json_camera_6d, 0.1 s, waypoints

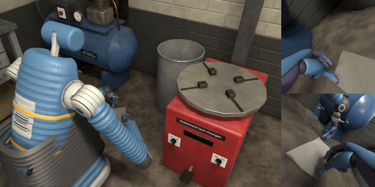R -140 258 2118, -10 56 82, -18 -82 54, 37, tips 15 16 144, 24 68 142, 6 68 142, -9 31 70. L -250 109 2313, 0 85 52, -30 50 -81, 42, tips 15 -13 144, 24 -69 142, 6 -70 143, -9 -31 71. Camera 1584, -1 -78 -62
{"right": {"position": [-0.140, 0.258, 2.118], "rotation": [-0.979, 0.092, -0.182, -0.178, -0.821, 0.542], "gripper": 0.037, "thumb": [0.015, 0.016, 0.144], "index": [0.024, 0.068, 0.142], "middle": [0.006, 0.068, 0.142], "ring": [-0.009, 0.031, 0.070]}, "left": {"position": [-0.250, 0.109, 2.313], "rotation": [0.955, 0.153, -0.254, -0.297, 0.499, -0.814], "gripper": 0.042, "thumb": [0.015, -0.013, 0.144], "index": [0.024, -0.069, 0.142], "middle": [0.006, -0.070, 0.143], "ring": [-0.009, -0.031, 0.071]}}

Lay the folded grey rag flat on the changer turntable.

{"right": {"position": [-0.139, 0.258, 2.118], "rotation": [-0.979, 0.093, -0.181, -0.178, -0.822, 0.541], "gripper": 0.037, "thumb": [0.015, 0.014, 0.144], "index": [0.024, 0.069, 0.142], "middle": [0.006, 0.068, 0.142], "ring": [-0.009, 0.032, 0.070]}, "left": {"position": [-0.261, 0.116, 2.314], "rotation": [0.988, 0.078, -0.135, -0.156, 0.526, -0.836], "gripper": 0.041, "thumb": [0.015, -0.014, 0.144], "index": [0.024, -0.069, 0.142], "middle": [0.006, -0.070, 0.143], "ring": [-0.009, -0.031, 0.071]}}
